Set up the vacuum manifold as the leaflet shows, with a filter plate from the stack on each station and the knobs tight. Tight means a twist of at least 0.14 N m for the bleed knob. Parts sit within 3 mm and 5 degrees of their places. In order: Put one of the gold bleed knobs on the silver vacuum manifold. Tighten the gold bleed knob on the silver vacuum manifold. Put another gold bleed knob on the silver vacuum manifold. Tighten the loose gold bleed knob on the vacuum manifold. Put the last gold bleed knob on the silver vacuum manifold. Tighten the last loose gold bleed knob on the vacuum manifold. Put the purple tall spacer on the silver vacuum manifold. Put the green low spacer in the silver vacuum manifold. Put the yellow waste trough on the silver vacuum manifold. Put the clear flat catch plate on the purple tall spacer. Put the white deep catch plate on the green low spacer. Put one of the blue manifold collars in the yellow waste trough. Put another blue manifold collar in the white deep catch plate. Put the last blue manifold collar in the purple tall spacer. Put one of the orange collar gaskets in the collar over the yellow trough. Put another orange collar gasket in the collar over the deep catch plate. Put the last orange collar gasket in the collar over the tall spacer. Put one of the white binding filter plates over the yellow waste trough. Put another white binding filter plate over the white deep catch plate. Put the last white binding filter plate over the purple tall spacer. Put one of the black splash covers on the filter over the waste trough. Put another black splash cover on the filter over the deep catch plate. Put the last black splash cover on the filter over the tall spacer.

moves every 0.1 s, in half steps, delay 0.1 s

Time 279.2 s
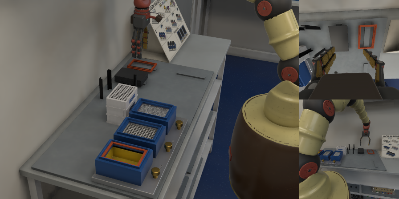C532 R495685654500600499531501595099e564575589

R507574581
R506582569502498501500
R505578550
R503564534
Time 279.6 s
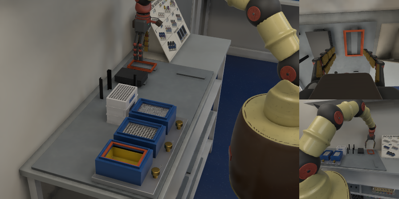C532 R497700671501600499530501595099e561591601

R500540519
R502524508
R502508501
hold
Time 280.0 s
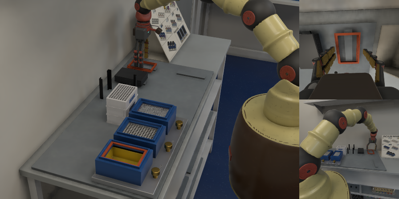C532 R497709675500600499530500595099e561596603

hold
hold
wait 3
R501494494
hold
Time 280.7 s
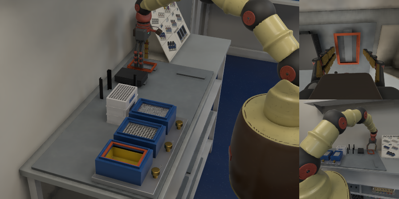C532 R497709675500600500530500595099e561596603

R501494494
hold
hold
R503504499502502501500
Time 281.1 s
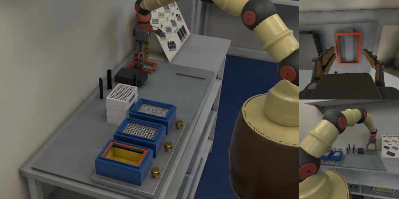C532 R497709674500600500530500595099e561596603

R502510501
R503510499
R501504498
hold
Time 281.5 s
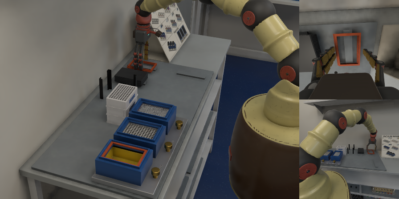C532 R496711675500600500531500595099e560597603

R502498497500500500479
hold
R504496498
hold
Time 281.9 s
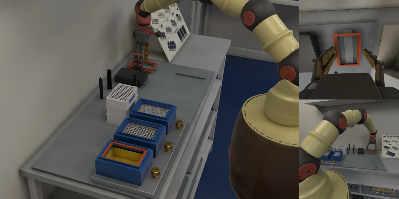C532 R496712675500600500531500595094e560597603

hold
hold
hold
hold
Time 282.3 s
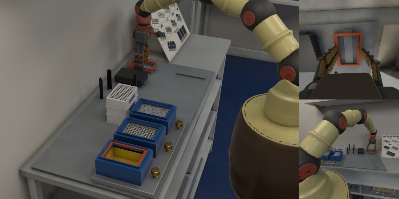C532 R497712675500600500531500595085e560597603

R502494497
R502486497500500500504
R502478497
R503470499
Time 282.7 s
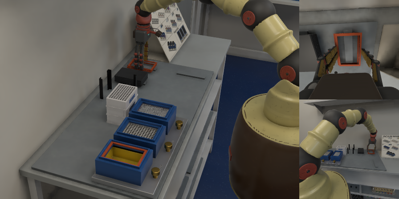C532 R497710674500600500531500595085e561596603

R503468499
R502470501
R501478498
hold
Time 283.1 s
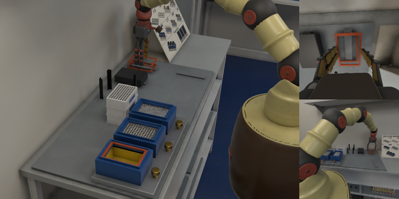C532 R497705675500600500531500595085e561594602

R502494497
hold
hold
R503480490
R501462482
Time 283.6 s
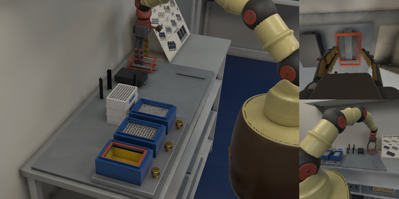C532 R497704674500600500531500595085e561593602

R501436468
R503422453
R503426437
R505444421
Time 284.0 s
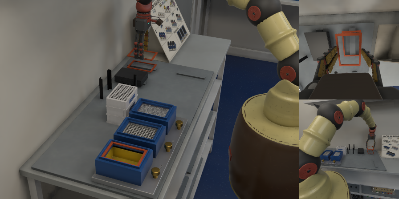C532 R496691666499600501531499595085e564581595

R505468403
R502478392
R500486383
R500484383
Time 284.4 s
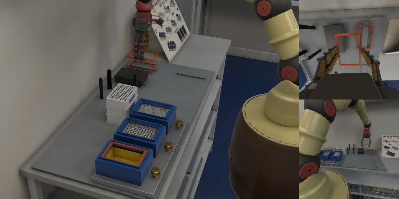C532 R496687645500600501531499595085e566568582

R503486383
R506486380
R506484380
R504482381
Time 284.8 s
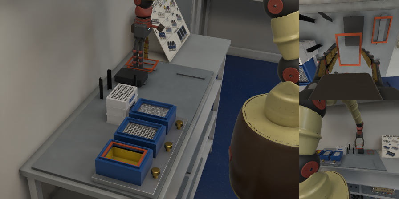C532 R497685622500600501531499595085e569558569

R504484381
R503486383
R503486383
R503486383
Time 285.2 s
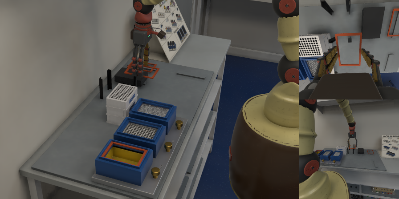C532 R497682598500600501531499595085e573552556

R503484383
R501484382
R503486383
R505490382
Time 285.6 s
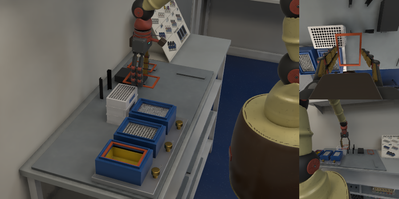C532 R497680574500600501531499595085e576547545

R504488381
R502486380
R501486382
R502488384
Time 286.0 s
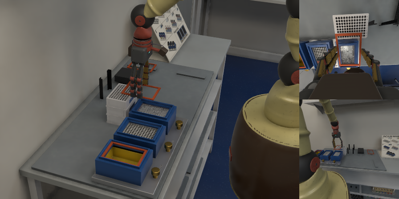C532 R497678550500600501531499595085e580544535

R501486386
R501486389
R503490402
R503498418
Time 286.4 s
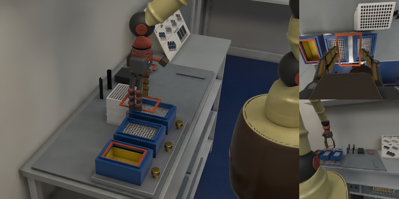C532 R497676528500600501531499595085e581543527

R501514436
R500530449
R502546466
R502550480
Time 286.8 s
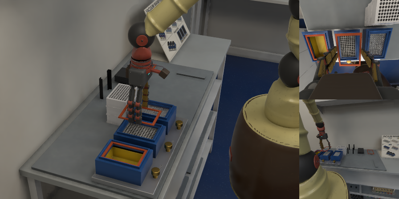C532 R497682516500600501531499595085e578545523

R504542493
R503524499
R503508502
hold
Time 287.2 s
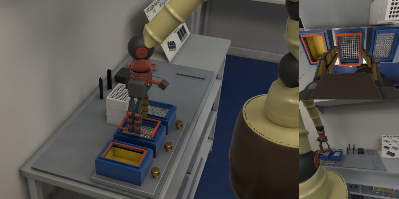C532 R497689515500600500531500595085e575547522

hold
R502498501
hold
hold
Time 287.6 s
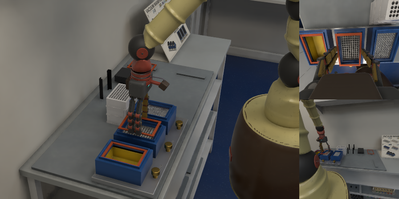C532 R497689515500600500531500595085e575547522

hold
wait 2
R502496504
R503498507
hold
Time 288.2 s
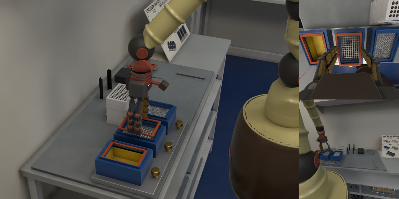C532 R497689516500600500531500595085e575547522

hold
hold
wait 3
R501502505497500501500
R503508507
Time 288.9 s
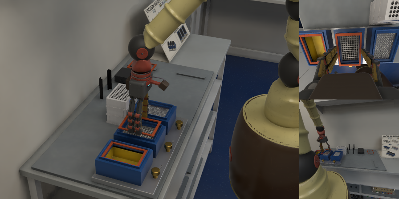C532 R497689516500600500531500595085e574548522

R503512507497500501500
R502512504500498500514
R502506501500500500509
hold
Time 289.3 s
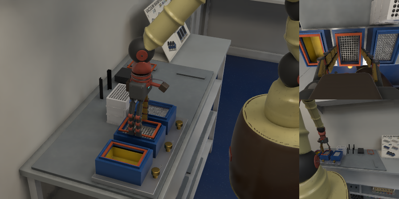C532 R497692516500600499530501595085e573549523

hold
hold
hold
hold
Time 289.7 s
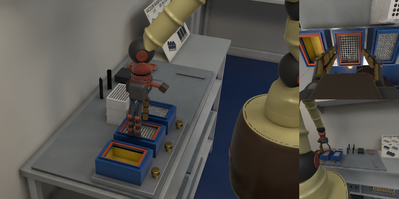C532 R497692516500600499531501595094e573549523

hold
R502488508
R502478515500500500505
R500462531
R499454544
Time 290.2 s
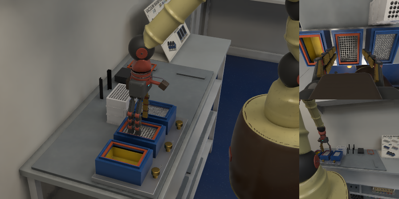C532 R497689519500600499531501595094e575547524

R501456561
R503470574
R504486591
R501494603
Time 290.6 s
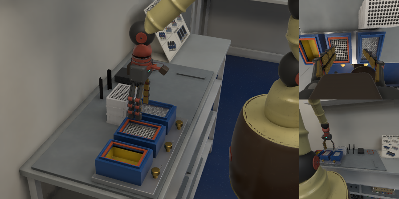C532 R497682533500600499531501595099e578545530

R502498610
R502496613
R502496613
R499496614502500501500
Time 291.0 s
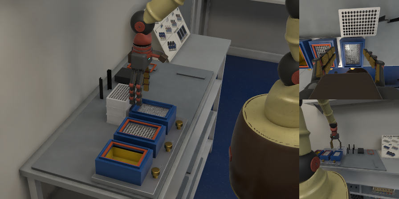C532 R497682556500600498531502595099e577546539

R499500611
R497500610
R499500611
R501498612
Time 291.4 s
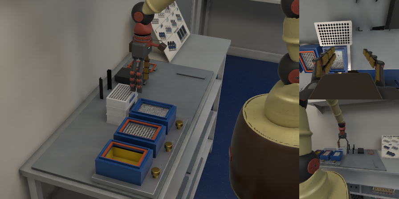C532 R497683578500600498531502595099e574549548

R503496611
R502494610
R503496609
R502496610
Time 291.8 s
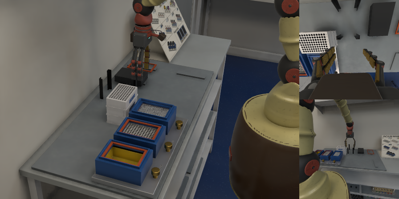C532 R497682601500600498531502595099e572553559

R502496610
R499496611
R500496609
R499496607
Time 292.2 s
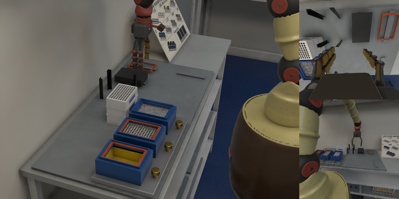C532 R497682624500600498531502595099e569559571

R500496605
R499500607
R498512608504500500500
R498528608
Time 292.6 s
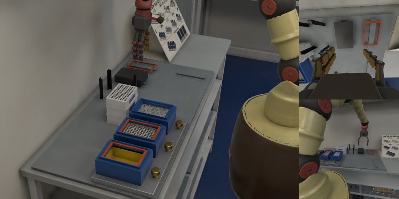C532 R496683647500600498531502595099e567568583

R499548602
R500562593
R500574577
R498576562
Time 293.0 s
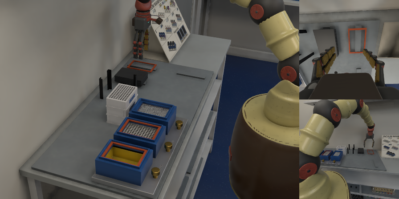C532 R496695666501600498531501595099e562585596

R499570544
R499558529
R501540514
R501522505
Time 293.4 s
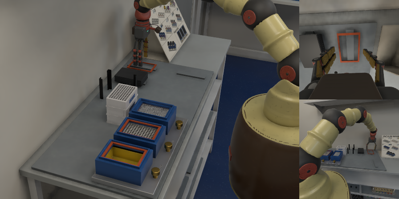C532 R496709674501600499531501595099e560596602

R503506499
hold
hold
hold
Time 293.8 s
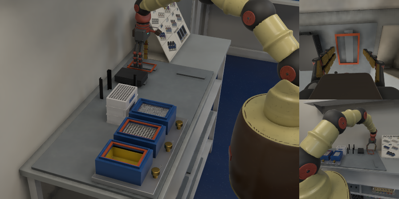C532 R496710674500600500531500595099e560597603

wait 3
R501494494
R502494492
hold
hold
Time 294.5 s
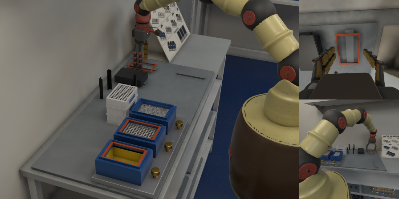C532 R496710674500600500531500595099e560596602

hold
R505504496
R506512494
R504514493
R502506497
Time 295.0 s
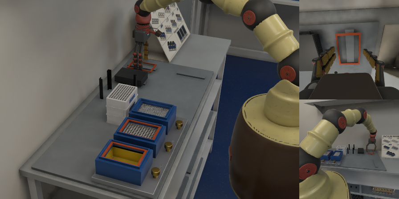C532 R496712673500600500531500595099e560597602

hold
hold
R502494497502500501479
hold
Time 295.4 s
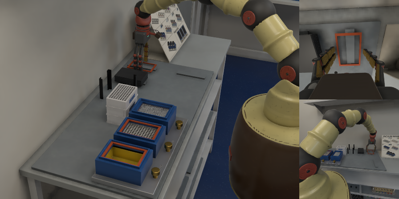C532 R496713673500600500531500595099e560597602

R501496498
hold
hold
hold
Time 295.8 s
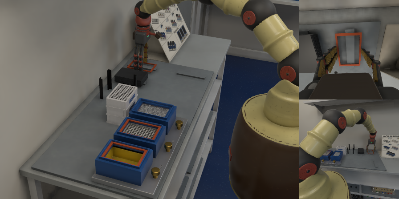C532 R496713673500600500531500595085e560597602

hold
hold
R504490498
R504482498500500500504
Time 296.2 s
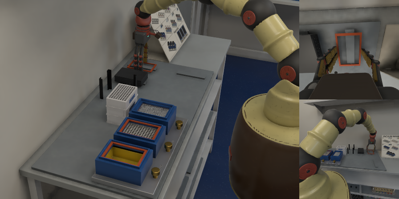C532 R496712673500600500531500595085e560597602

R504472498
R502470497
R503470495
R502476497
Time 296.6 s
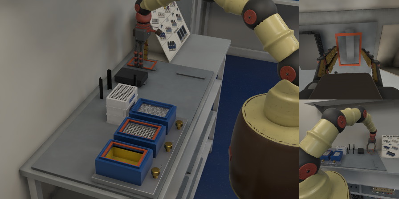C532 R496708673500600500531500595085e561594601

R502482497
hold
hold
hold
R502482492
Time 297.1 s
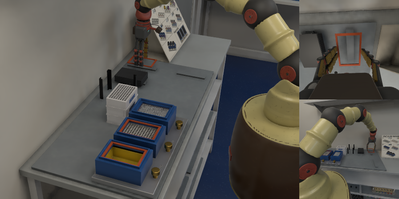C532 R496706673500600500531500595085e561593601

R503464483
R504438470
R508424456
R510424436
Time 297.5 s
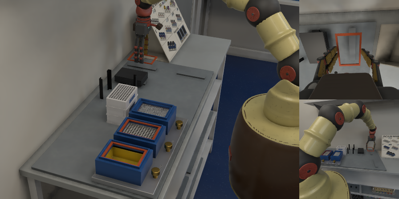C532 R497696668499600501531499595085e563584596

R512440418
R512464402
R514478394
R515486385
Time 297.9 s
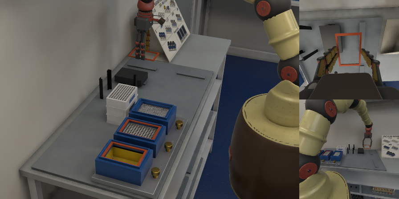C532 R499688650500600501531499595085e567570584

R514484383
R514486380
R512488379
R512488379
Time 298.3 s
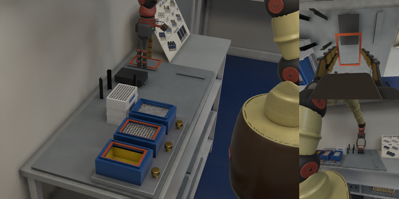C532 R501686626500600501531499595085e571559571

R513484382
R515486381
R516486379
R517488382
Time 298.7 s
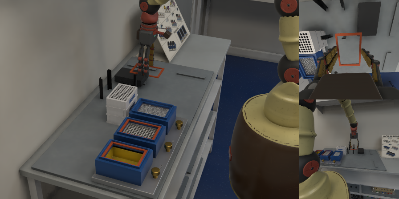C532 R503684602500600501531499595085e576551558

R515486385
R515484385
R515484385
R515482385
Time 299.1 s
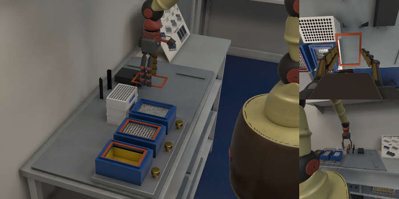C532 R506682579500600501531499595085e582545546

R514482387
R512488398
R510496413
R507512430
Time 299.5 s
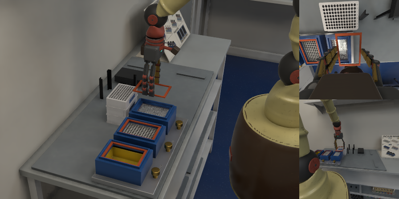C532 R508680558500600501531499595085e586542537

R505526445
R505536464
R503536479497500501500
R503528490
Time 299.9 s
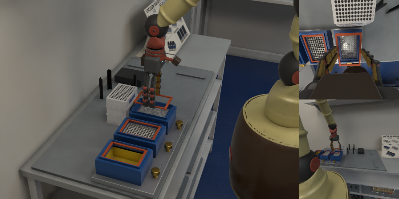C532 R509687549500600500531500595085e584544535

R503518499
R503508502
hold
hold
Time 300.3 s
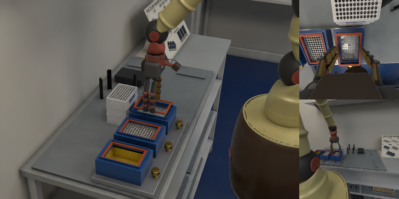C532 R509690549500600500531500595085e582545535

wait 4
R502498504
hold
R501498503
Re487494502
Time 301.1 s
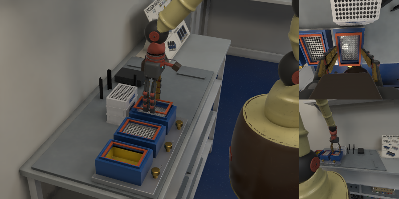C532 R509690549500600500531500595085e582545536

R502496501
hold
hold
hold
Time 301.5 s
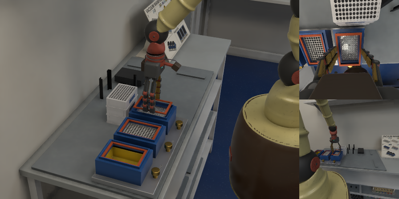C532 R509690549500600500531500595085e581545536

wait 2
R502500501
R501504503
R503508502
R503510502500500500514
